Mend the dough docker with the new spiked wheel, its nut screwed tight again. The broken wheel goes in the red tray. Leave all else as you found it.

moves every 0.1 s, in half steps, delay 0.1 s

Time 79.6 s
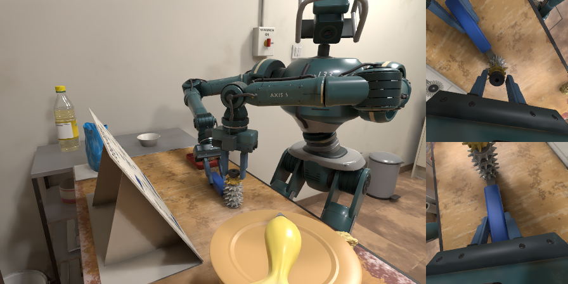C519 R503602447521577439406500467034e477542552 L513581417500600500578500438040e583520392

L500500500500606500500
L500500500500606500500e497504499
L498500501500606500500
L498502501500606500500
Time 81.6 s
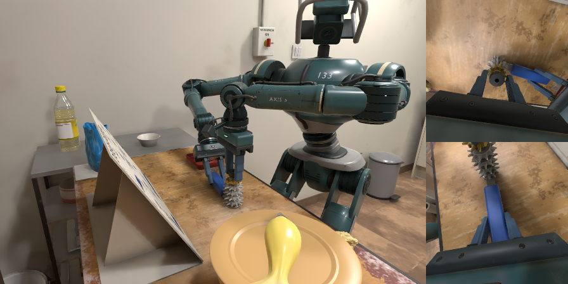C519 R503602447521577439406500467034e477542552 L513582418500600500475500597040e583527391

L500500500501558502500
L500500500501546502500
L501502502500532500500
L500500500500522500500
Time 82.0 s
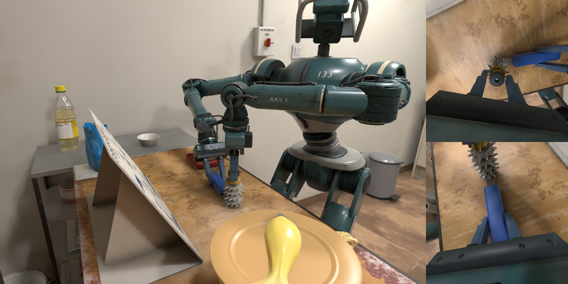C519 R503602447521577439406500467034e477542552 L513582418500600501515499599040e583527391

hold
hold
L500500500
hold
L500500500500500500460
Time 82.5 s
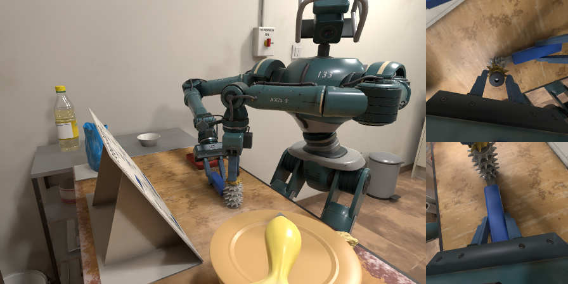C519 R503602447521577439406500467034e477542552 L513582418500600501521499598040e583527391

hold
hold
hold
hold
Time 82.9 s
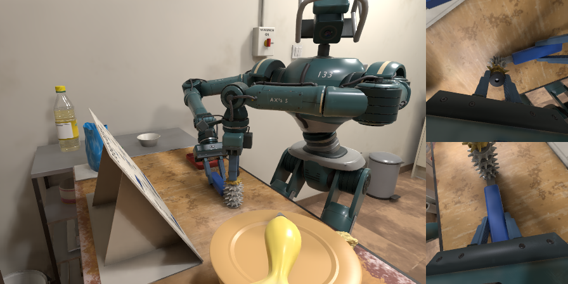C519 R503602447521577439406500467034e477542552 L513582418500600501521499598029e583527391

L500500500500494500500
L500500500500486500500
L500500500500474500500
L500500500500462500500
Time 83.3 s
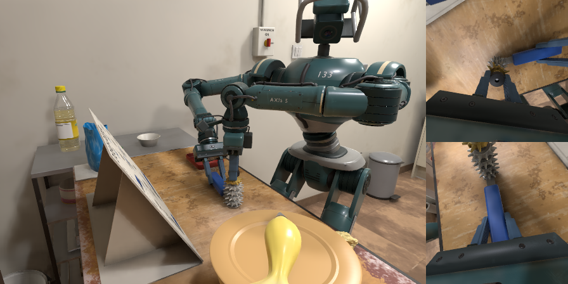C519 R503602447521577439406500467034e477542552 L513582418500600501515499599029e583527391

L500500500500448500500e498494501
L500500500500434500500
L500500500500420500500
L500498500500410500500
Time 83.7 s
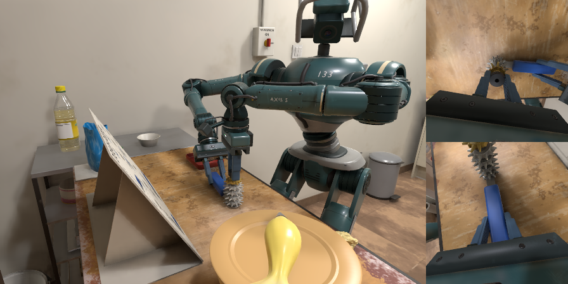C519 R503602447521577439406500467034e477542552 L513582418499600500467499594029e583526391

L500498500500400500500e498492501
L500498500500394500500
L500498500500392500500
L500498500500394500500e499492503
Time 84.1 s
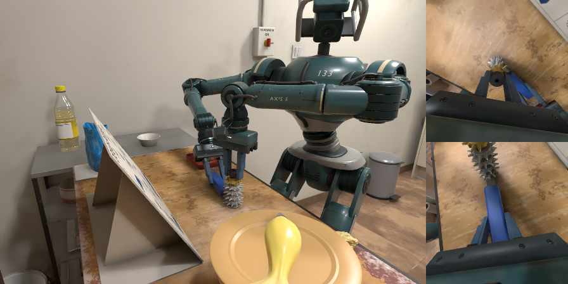C519 R503602447521576439406500467034e477541552 L513582418499600500417499555029e583525391

L500498500500394500500
L500498500500394500500
L500498500500394500500e498492501
L501498502502394499500
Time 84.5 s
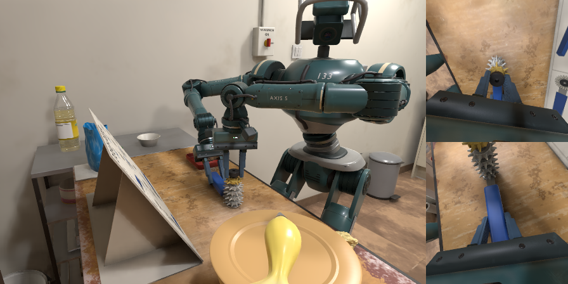C519 R503602447521576439406500467034e477542552 L513581418500600499404499473029e583524391

L501498502500394500500
L501500502500392500500e499492503
L498498501500394500500
L498498501500392500500
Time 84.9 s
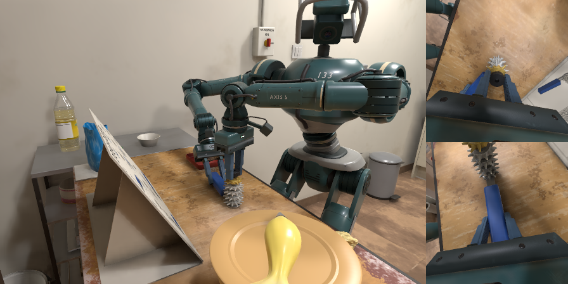C519 R503602447521576439406500467034e477543553 L513582418500600499449499414029e583523392

L500498500500394500500
L500498500501394502500e502490499
L500498500501394502500
L500498500500394500500
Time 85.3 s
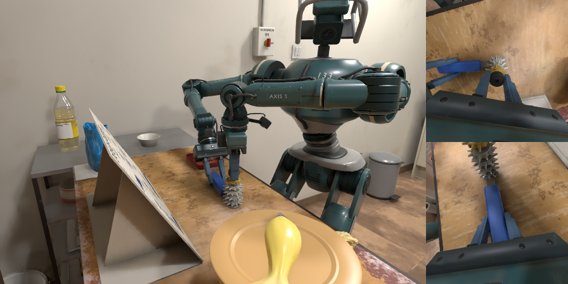C519 R502602447521576439406500467034e477542552 L512581418500600499522499403029e583521392

L500500500502394499500e501492502
L500498500501392502500
L500498500500392500500
L500498500500392500500
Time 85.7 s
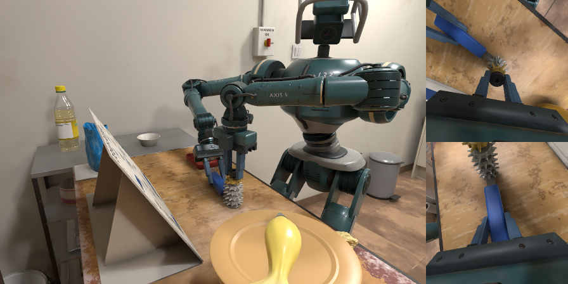C519 R503602447521576439406500467034e477542553 L513581417501600500584499445029e583520392

L500498500500392500500e501488502
L500498500501392502500
L501496502500396500500
L501496502500404500500e501488502
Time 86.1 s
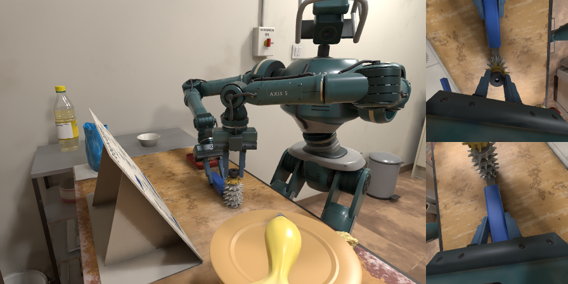C519 R503602447521576439406500467034e477542553 L513581417501600500598499518029e583518393

L501498502500414500500
L498498501501426502500
L500498500500440500500
R500500500 L500498500500452500500
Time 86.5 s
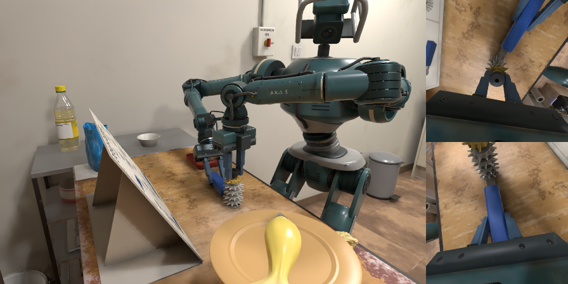C519 R503602447521576439406500467034e477542553 L513581418500600500575500566029e583517393

L500498500500466500500e501490502
L500498500500480500500
L500498500500490500500
hold
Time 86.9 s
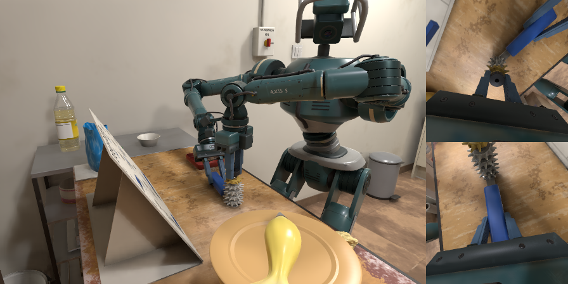C519 R503602447521576439406500467034e477542553 L513581418500600500562500579029e583516393

hold
L500498500500500500515
L500498500500500500511
hold
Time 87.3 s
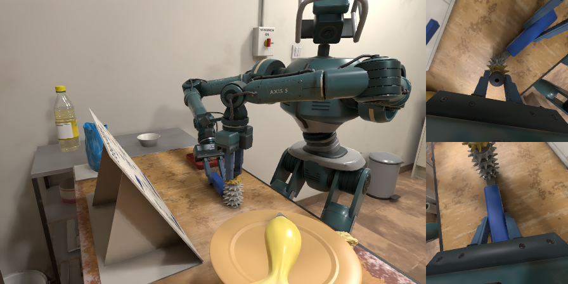C519 R503602447521577439406500467034e477542552 L513581418500600500562500579040e583515393

hold
L500500500500502500500
L500500500500508500500
L502500499500514500500
L502500499500526500500
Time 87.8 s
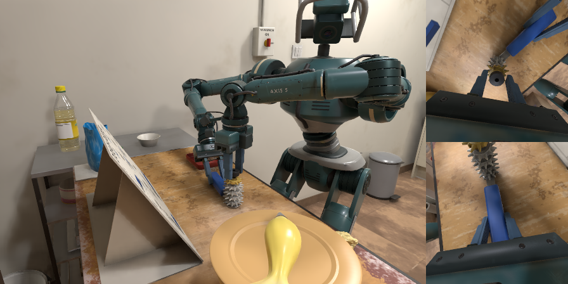C519 R503602447521577439406500467034e477542552 L513581418500600500565500576040e583516393

L500500500500538500500
L500500500500552500500
L500500500500564500500
L500500500500578500500e500504500
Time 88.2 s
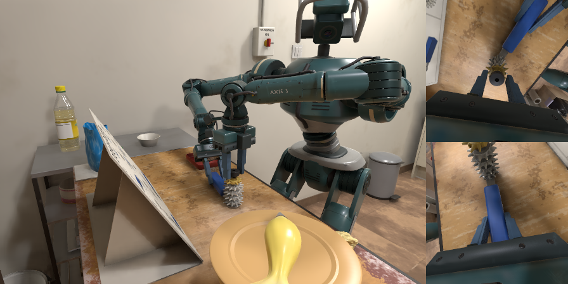C519 R503602447521577439406500467034e477542552 L513581418500600500581500558040e583517393

L498500501500592500500
L500500500500602500500
L500500500500606500500e499508498
L502500499500606500500
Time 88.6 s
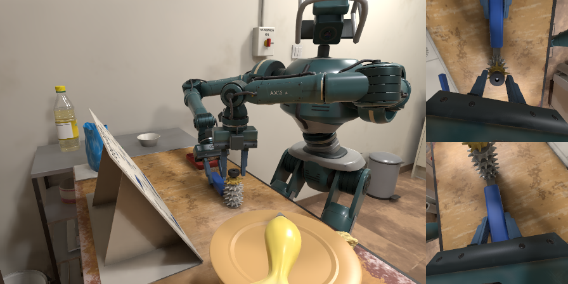C519 R503602447521577439406500467034e477542552 L513581417500600500599500490040e583519392

L501500502500606500500
L501502502500606500500e499508498
L500502500500608500500
L500500500500606500500
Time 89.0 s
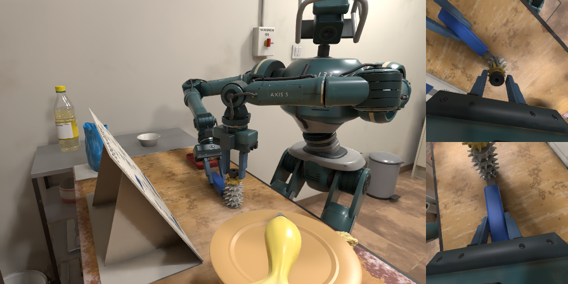C519 R503602447521577439406500467034e477542552 L513581418500600500564500423040e583521392

L500500500500606500500e498506501
L499500498500606500500
L500500500500606500500
L500500500500604500500e500502500
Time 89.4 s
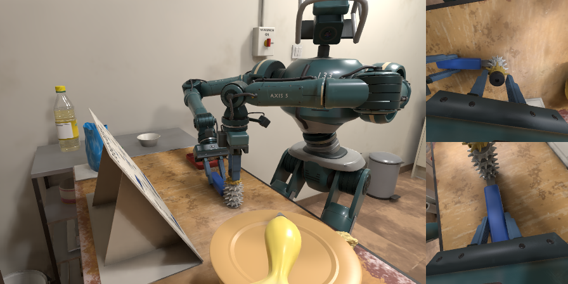C519 R503602447521577439406500467034e477542552 L512581418500600500494500400040e583523392

L500500500498606501500
L499500498498608501500
L500502500500608500500
L500500500500606500500e497504499
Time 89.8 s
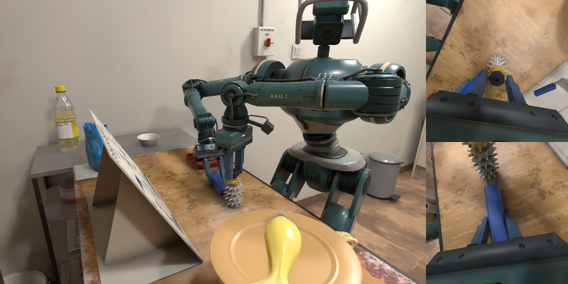C519 R503602447521577439406500467034e477543552 L513581418500600500426500432040e583524391

L500500500500606500500
L500500500500606500500
L500502500500606500500e498504501
L498498501498608501500
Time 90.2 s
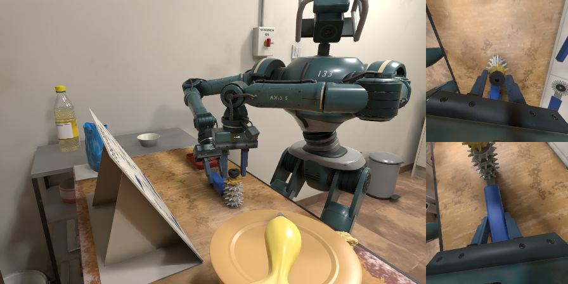C519 R503602447521577439406500467034e477542552 L513581418500600500400500502040e583525391

L499500503498606501500
L501500502500606500500
L502500499500606500500e500500500
L502500499500604500500
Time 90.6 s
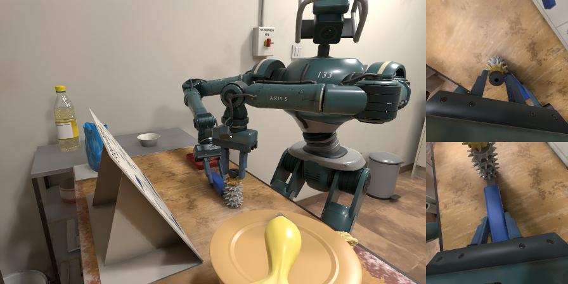C519 R503602447521577439406500467034e477542552 L513581418500600500429500570040e583526391

L500500500500600500500
L499500498500586500500
L499500498500574500500e500498500
L500500500500560500500
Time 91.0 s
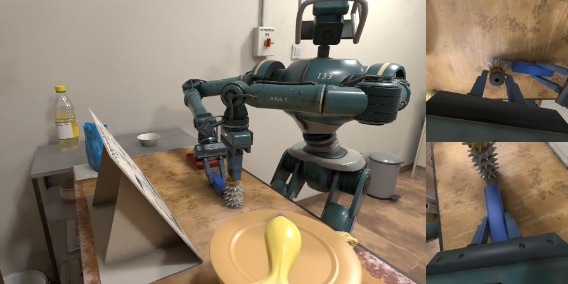C519 R503602447521577439406500467034e477543553 L513581418500600500482500598040e583526391

L501500502500546500500
L501502502500532500500
L500500500500520500500
L500500500500510500500
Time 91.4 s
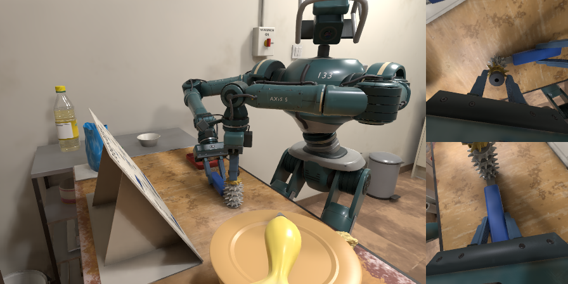C519 R503602447521577439406500467034e477542552 L513581418500600500519500598040e583526391

hold
hold
L500500500500500500460
hold
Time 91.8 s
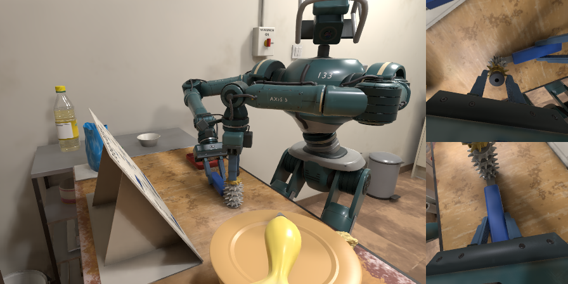C519 R503602447521577439406500467034e477542552 L513581418500600500522500598038e583526391

hold
hold
L500500500500498500500
L500500500500492500500
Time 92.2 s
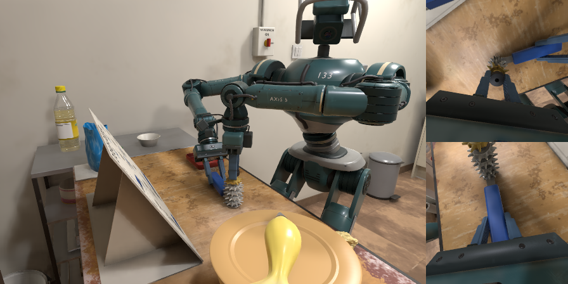C519 R503602447521577439406500467034e477542552 L513581418500600500522500598027e583526391

L500500500500486500500
L500498500500474500500
L500498500500462500500
L500498500500448500500
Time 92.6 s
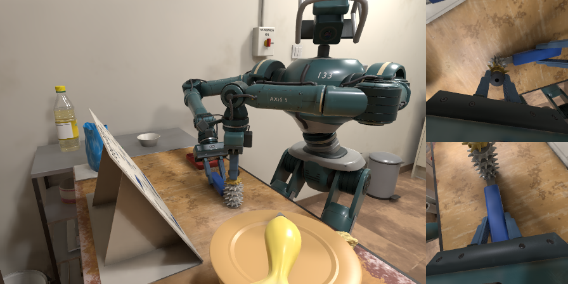C519 R503602447521576439406500467034e477542552 L513581418500600500508500600027e583527391

L500498500500436500500e498492501
L500498500500420500500
L500498500500408500500
L500500500500400500500e498494501
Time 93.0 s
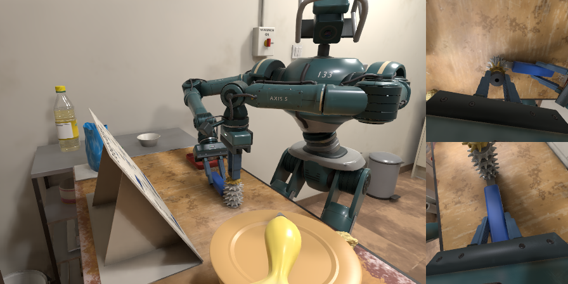C519 R503602447521576439406500467034e477542552 L513581418500600500459500591027e583526391

L500498500500396500500
L500498500500394500500
L500500500500394500500e503496501
L500498500500394500500
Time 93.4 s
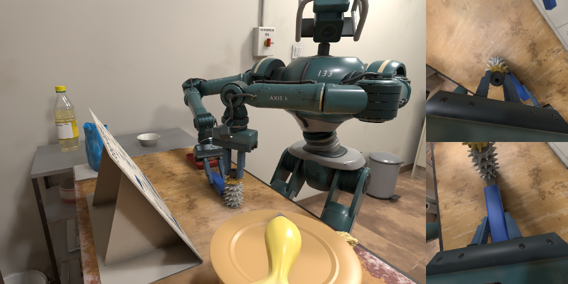C519 R503602447521577439406500467034e477542552 L513581418500600500408500539027e583525391

L500498500500394500500
L500498500500394500500e500492500
L500500500500394500500
L500498500500392500500
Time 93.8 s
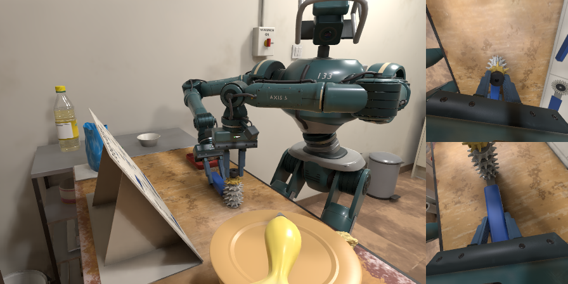C519 R503602447521576439406500467034e477542552 L513581418500600500406500465027e583524392

L500500500500392500500e501492502
L500498500500392500500
L500498500500394500500
L500496500500394500500
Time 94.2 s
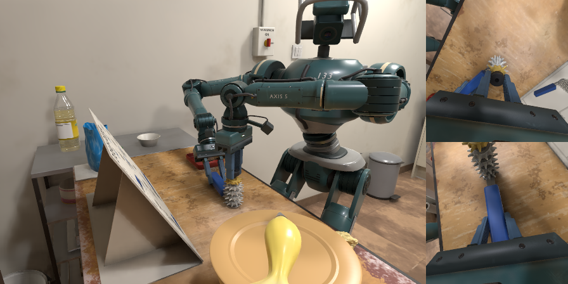C519 R503602447521576439406500467034e477543553 L512581418500600500457500410027e583523392

L500498500500392500500e500490500
L500498500500394500500
L500498500500394500500
L500500500500394500500e501490502
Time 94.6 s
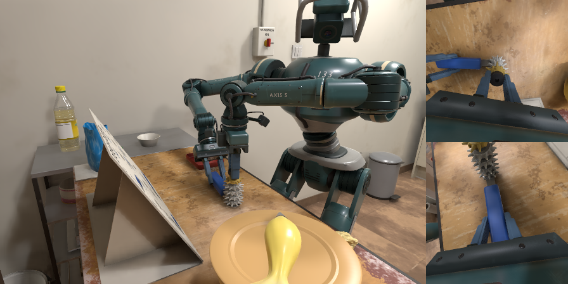C519 R503602447521576439406500467034e477542552 L512581418500600500532500405027e583521392

L500498500500394500500
L500496500500392500500
L500498500500394500500e501490502
L500498500500394500500
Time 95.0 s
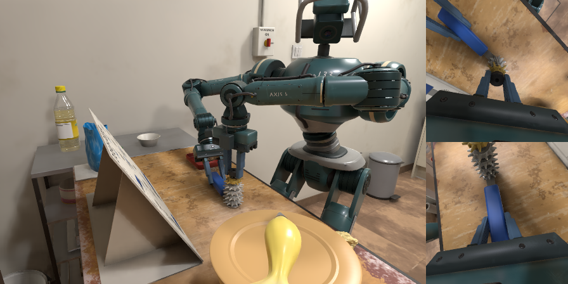C519 R503602447521576439406500467034e477542552 L513581417501600500589499454027e583519392

L500498500500394500500
L500496500500396500500e501488502
L500498500500402500500
L500498500500412500500
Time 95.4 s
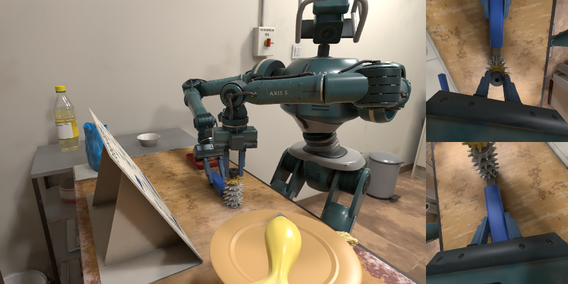C519 R503602447521576439406500467034e477542552 L513581417500600500597500526027e583517393

L500498500500424500500
L500498500500440500500e501488502
L501498502500454500500
L500498500500468500500
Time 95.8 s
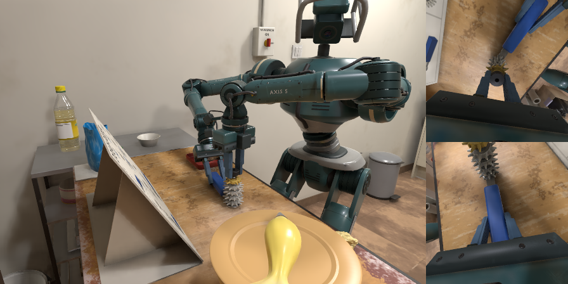C519 R503602447521576439406500467034e477542552 L513581417500600500575500567027e583516393

L500498500500480500500
L500498500500490500500
hold
hold
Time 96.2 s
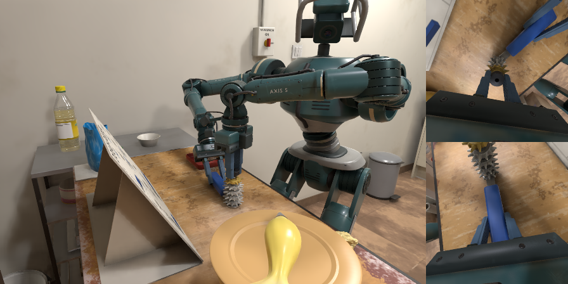C519 R503602447521576439406500467034e477542552 L513581418500600500562500578027e583516393

L500498500500500500514
L500498500500500500513
hold
hold
